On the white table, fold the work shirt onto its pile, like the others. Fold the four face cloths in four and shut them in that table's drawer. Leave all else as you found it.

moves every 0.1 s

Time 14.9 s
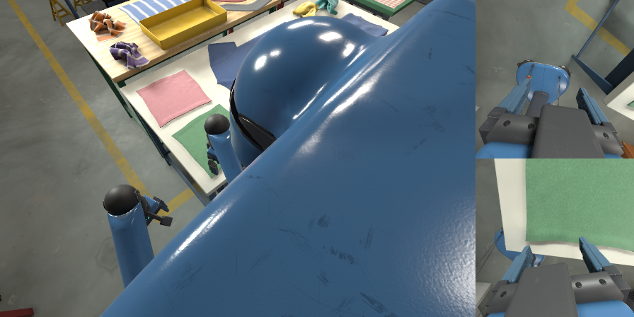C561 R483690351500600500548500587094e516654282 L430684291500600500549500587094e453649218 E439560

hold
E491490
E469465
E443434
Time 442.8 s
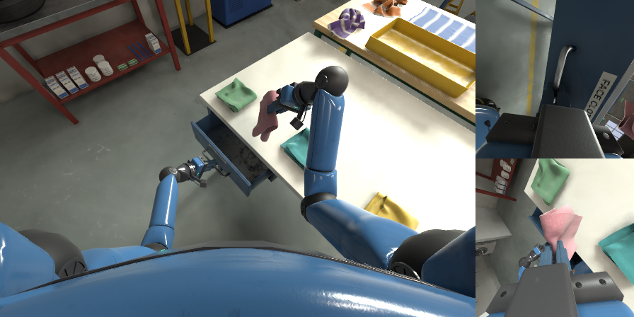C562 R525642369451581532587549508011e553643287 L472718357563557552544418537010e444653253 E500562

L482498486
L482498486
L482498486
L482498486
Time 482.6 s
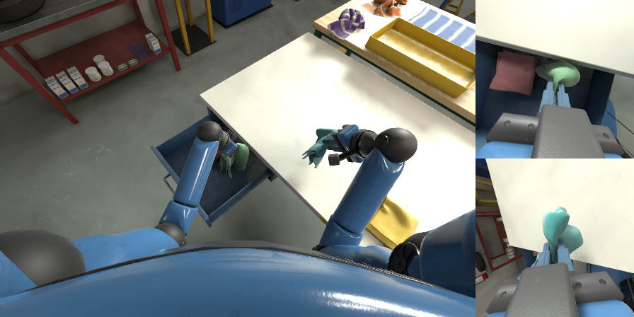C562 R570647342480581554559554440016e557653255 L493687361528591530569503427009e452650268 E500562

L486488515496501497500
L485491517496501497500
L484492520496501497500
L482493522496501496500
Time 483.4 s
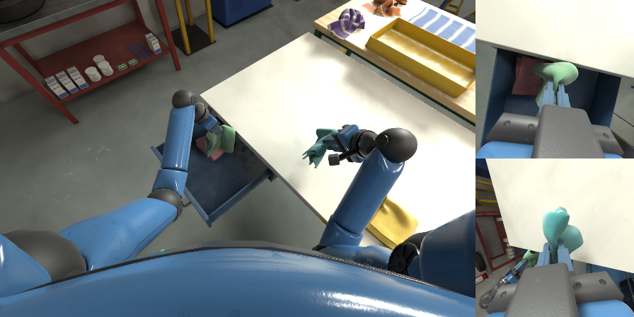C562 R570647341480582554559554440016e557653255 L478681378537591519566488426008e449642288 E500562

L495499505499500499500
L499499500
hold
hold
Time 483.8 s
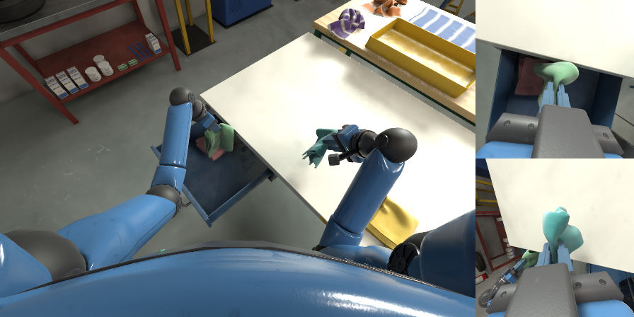C562 R570647342480581554559554440016e557653255 L477681379538591518566487426008e448641290 E500562

hold
hold
hold
hold
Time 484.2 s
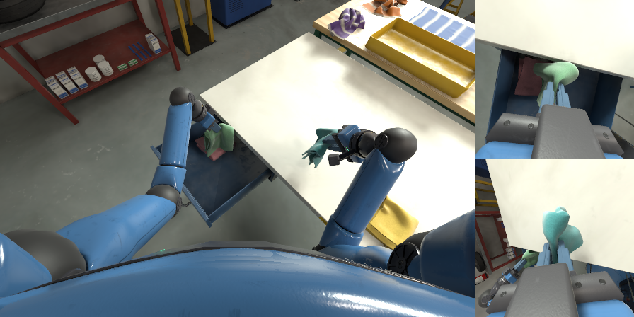C562 R570647342480582554559554440016e557653255 L477681379538591518566487426008e448641290 E500562

hold
hold
hold
hold
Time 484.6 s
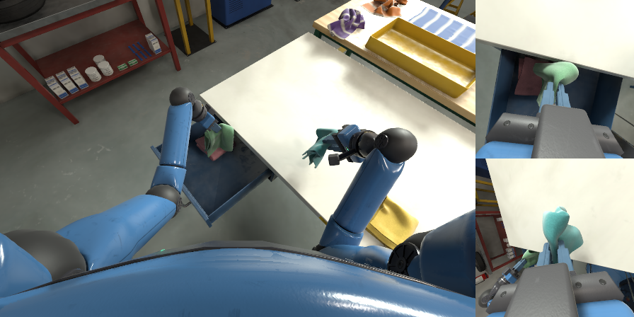C562 R570647342480581554559554440016e557653255 L477681379538591518566487426008e448641290 E500562

hold
hold
hold
hold
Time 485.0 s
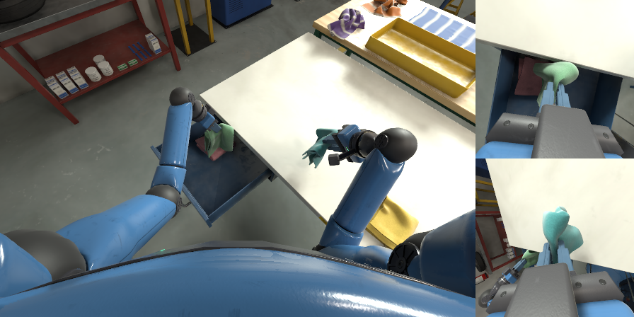C562 R570647342480581554559554440016e557653255 L477681379538591518566487426008e448641290 E500562

hold
hold
L496500499497501502500
L491500499494501504500
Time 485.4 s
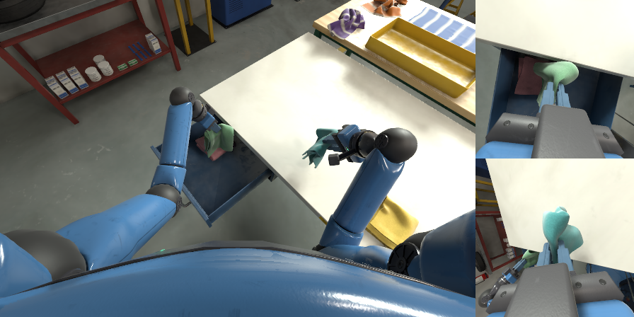C562 R570647342480581554559554440016e557653255 L477681379537592516565487426008e449641291 E500562

L485500499491501506500
L481501497488502507500
L480500497488502508500
L479500497488501508500
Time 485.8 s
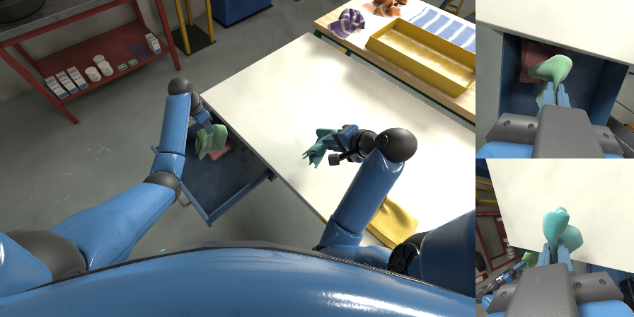C562 R570647342480581554559554440016e557653255 L469682378527596501565482426008e448636298 E500562

L479500497487501508500
L480499497487502509500
L480499497487502509500
L481499497488502508500
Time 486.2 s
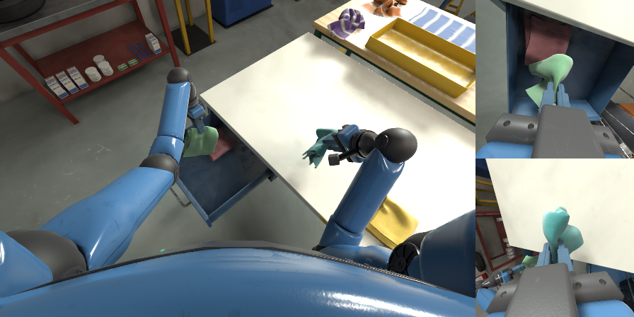C562 R570647342480581554559554440016e557653255 L460682377515597481566476429008e448628308 E500562

L484499498490501506500
L489499498493501505500
L494499499
hold
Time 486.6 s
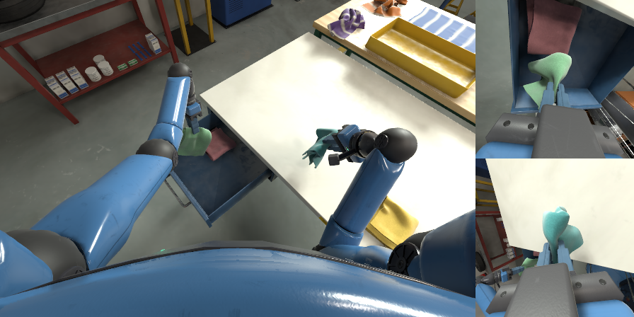C562 R570647341480582554559554440016e557653255 L455682376507595470567473431008e448622314 E500562

L500499499
L500499499
hold
hold
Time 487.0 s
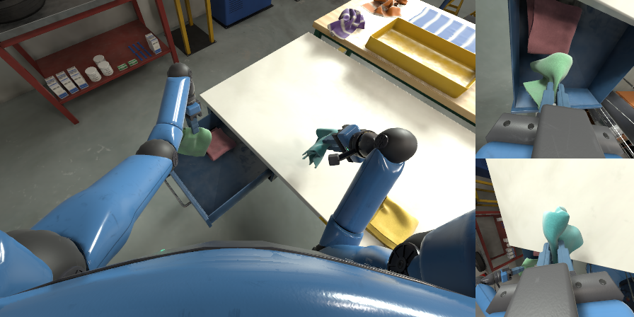C562 R570647342480582554559554440016e557653255 L454681376507595471567474431008e447622313 E500562

hold
hold
hold
hold
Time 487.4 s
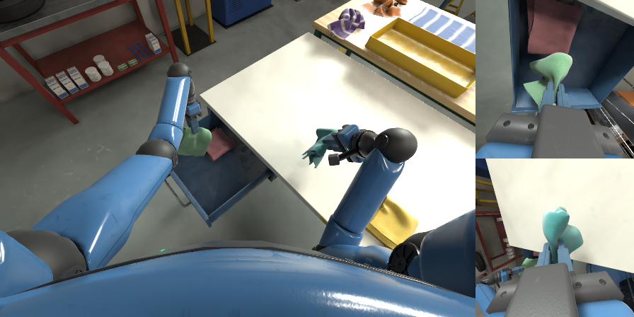C562 R570647342480581554559554440016e557653255 L454681376507595471567474431008e447622313 E500562

hold
hold
hold
hold
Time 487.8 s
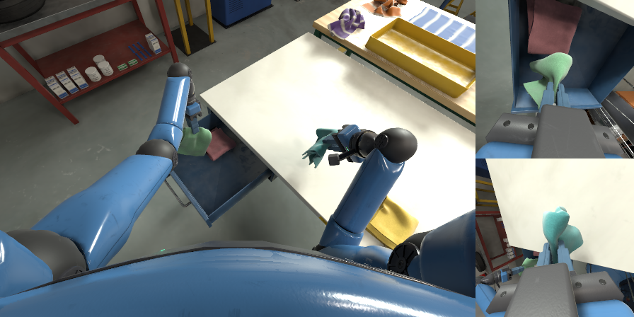C562 R570647342480582554559554440016e557653255 L454681376507595471567474431008e447622313 E500562

L497500500499497500500
L494500501499493500500
L492501502500490500500
L490501502501488500500
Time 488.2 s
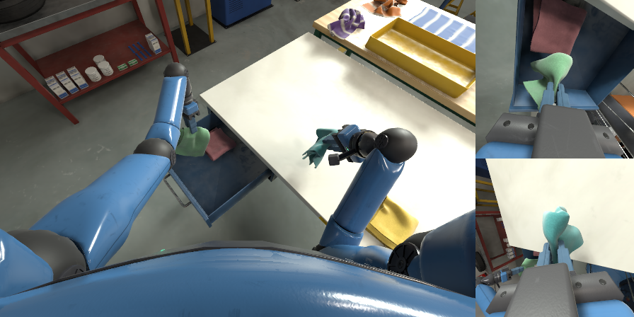C562 R570647342480581554559554440016e557653255 L452682377509595471573474437008e446622314 E500562

L488501502501487500500
L487501503500486500500
L488501503500486500500
L488501503501487500500
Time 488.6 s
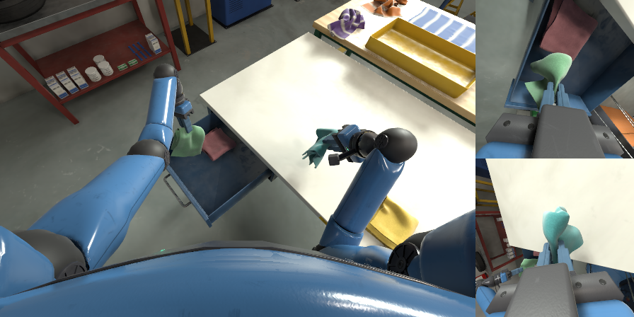C562 R570647342480581554559554440016e557653255 L447682378515595474584474453008e442622313 E500562

L489501503501487500500
L488501503501486501500
L488501503501486501500
L488501503500487500500
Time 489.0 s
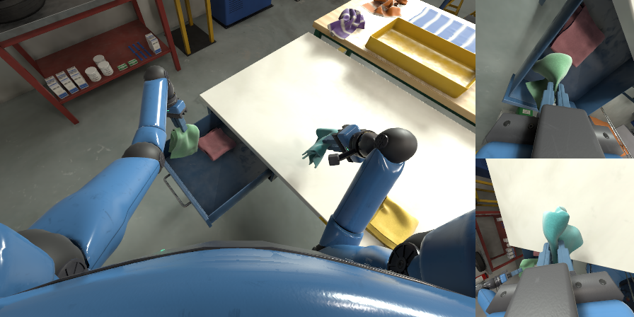C562 R570647342480581554559554440016e557653255 L442683379519596479592475471008e438623312 E500562

L490501502500490500500
L494500502501493500500
L497500501500496500500
hold
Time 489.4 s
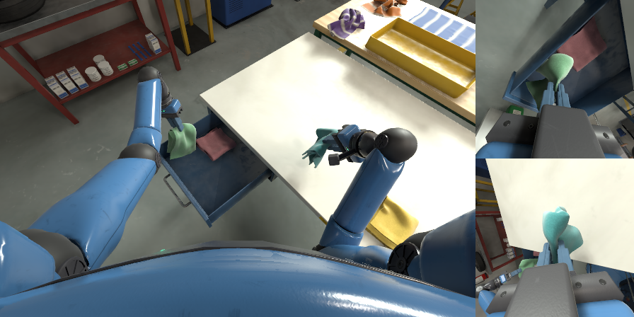C562 R570647342480582554559554440016e557653255 L438684380522596482595475482008e436623312 E500562

hold
hold
hold
hold
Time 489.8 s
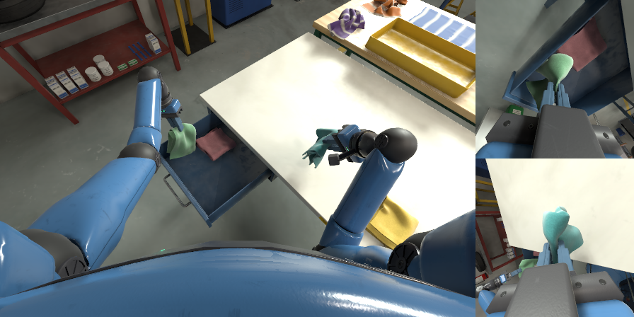C562 R570647342480582554559554440016e557653255 L438684380522596482595475482008e436623312 E500562

hold
hold
hold
hold
hold
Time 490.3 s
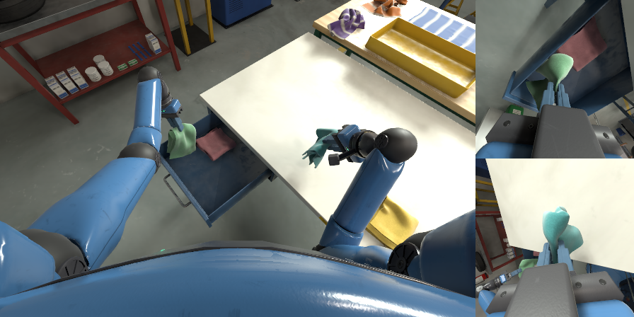C562 R570647342480582554559554440016e557653255 L438684380522596482595475482008e436623312 E500562

L500504499501499501500
L501509497503500502500
L503513494504501503500
L504514493504501504500
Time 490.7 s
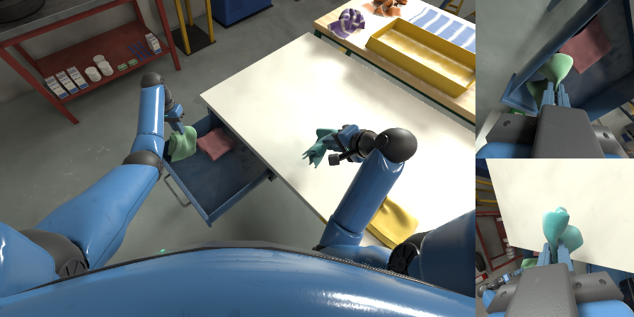C562 R570647342480582554559554440016e557653255 L439688378518597486596479480008e437627308 E500562

L504511489504502505500
L505508486505504505500
L506507483505506505500
L507505481504506506500
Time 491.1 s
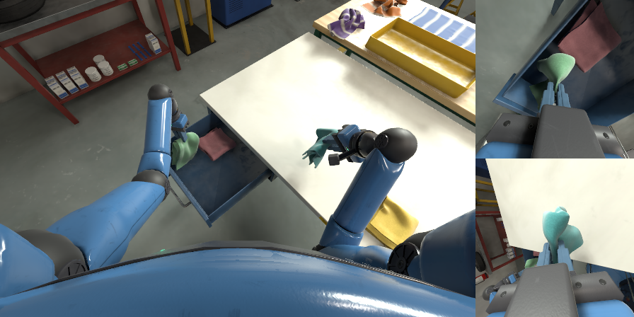C562 R570647342480582554559554440016e557653255 L442692372510599492595488472008e441636298 E500562

L507505481504505506500
L507506481504505506500
L506507482504506506500
L505507483503507506500
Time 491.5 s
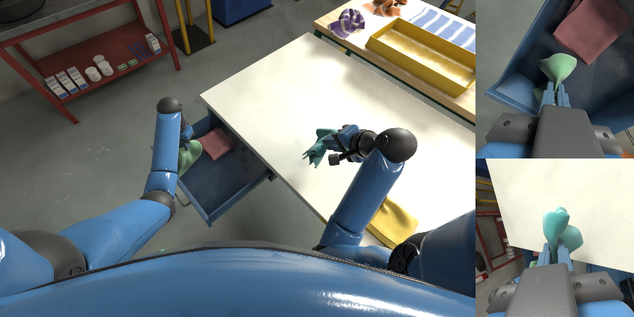C562 R570647342480582554559554440016e557653255 L444694365502600497594497465008e444643287 E500562

L505508484503507506500
L505510484503507506500
L506510484503507506500
L505510484503507506500
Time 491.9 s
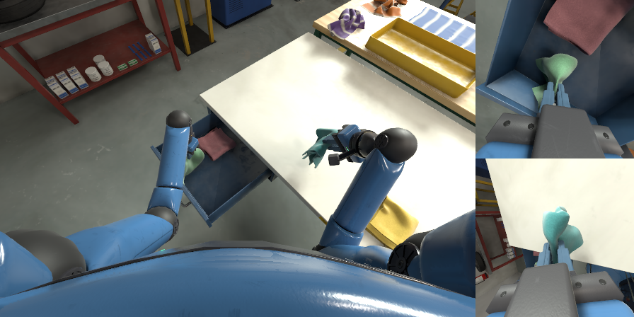C562 R570647342480582554559554440016e557653255 L447699357491600503588509454008e447647277 E500562

L505511485503507506500
L505511485503507506500
L504512485502508506500
L503512485502508506500
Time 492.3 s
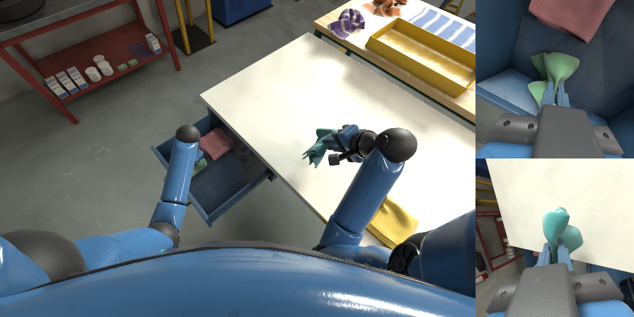C562 R570647342480582554559554440016e557653255 L449704350483598508581519445008e448650267 E500562

L503513486502507506500
L504514487501507506500
L503514487501508506500
L503515488502508506500
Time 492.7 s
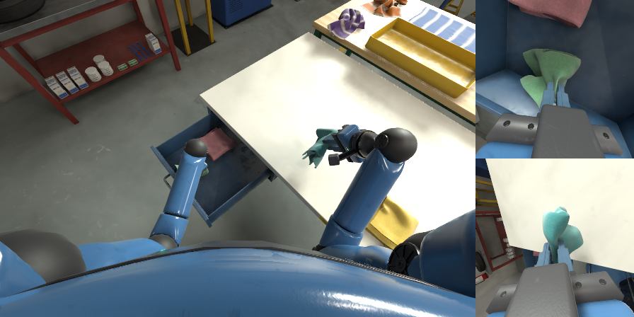C562 R570647342480582554559554440016e557653255 L450711344475596512573527437008e448652260 E500562

L503516489502507506500
L502516491501507506500
L501514493500506505500
L501510496500504503500
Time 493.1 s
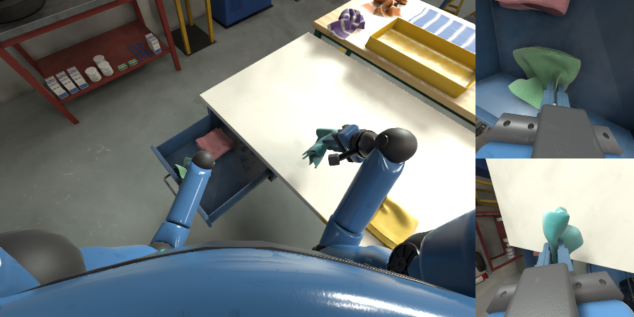C562 R570647342480581554559554440016e557653255 L451717341469594516564533431008e448653255 E500562

L501505498500503501500
hold
hold
hold
L502498500500501499500
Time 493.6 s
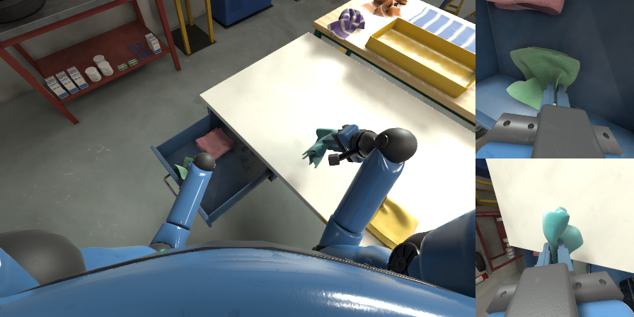C562 R570647342480581554559554440016e557653255 L452718340469594517563534430008e448653254 E500562

L506496501499503497500
L510494502498505495500
L512492503498506494500
L513494504499506494500
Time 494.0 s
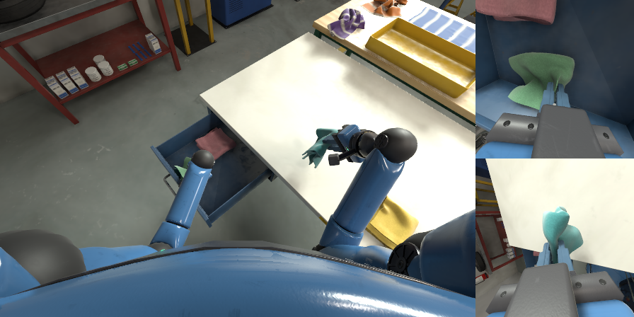C562 R570647342480581554559554440016e557653255 L455715341476596516560528425008e448653255 E500562

L513497505499506494500
L513499506499506495500
L513500508500506496500
L513500508500507497500
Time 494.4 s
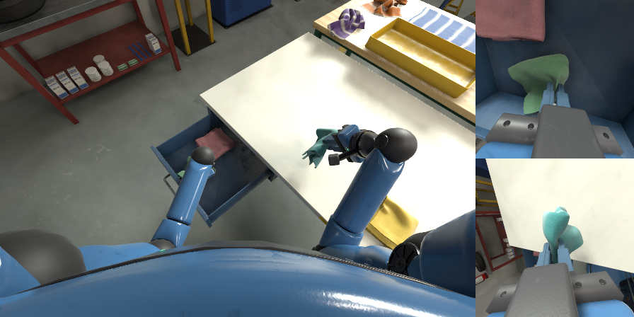C562 R570647342480581554559554440016e557653255 L461715344484597517556523420008e448652257 E500562

L512500508500507497500
L510501507501505497500
L507501505501503498500
L504500502500502499500
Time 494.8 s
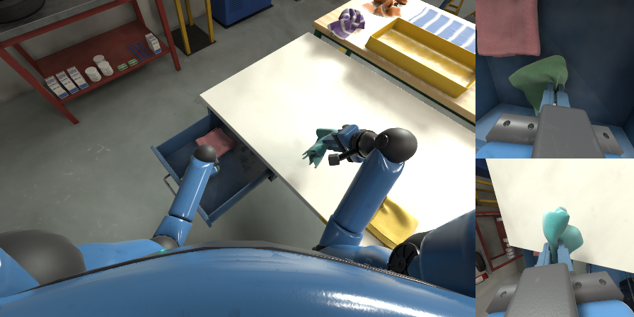C562 R570647342480581554559554440016e557653255 L466715347490598519550522416008e449652259 E500562

hold
hold
hold
L500500500501497500500
L501501500503494500500
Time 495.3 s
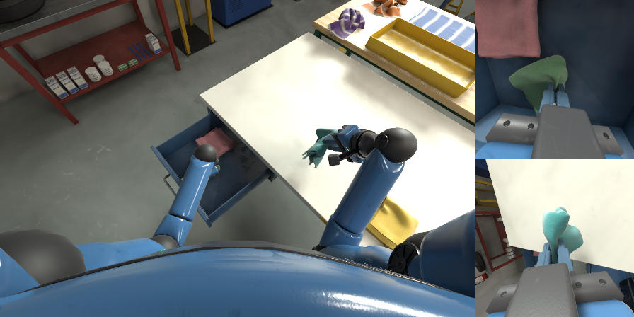C562 R570647342480581554559554440016e557653255 L466715347490598519550522416008e449652259 E500562

L502502500504491500500
L503502499505489500500
L504502499506488501500
L503502500506487501500
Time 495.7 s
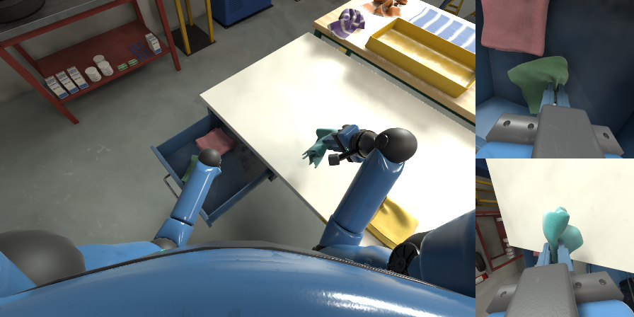C562 R570647342480582554559554440016e557653255 L467716347486596525563528428007e449652257 E500562

L503502500506487500500
L503502499506487500500
L503502499506487500500
L503502499506487500500
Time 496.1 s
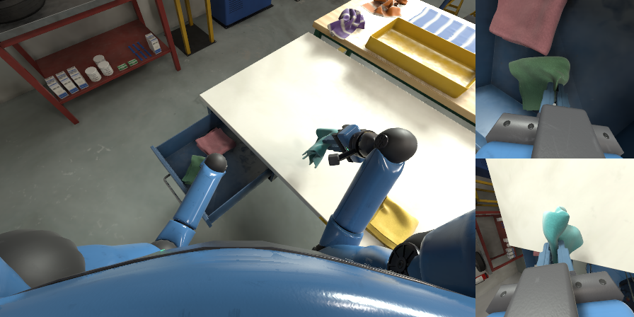C562 R570647342480582554559554440016e557653255 L469717347480593530576534445007e450652256 E500562

L503502499506487501500
L502502499506487501500
L502502499505490500500
L502501499503493500500
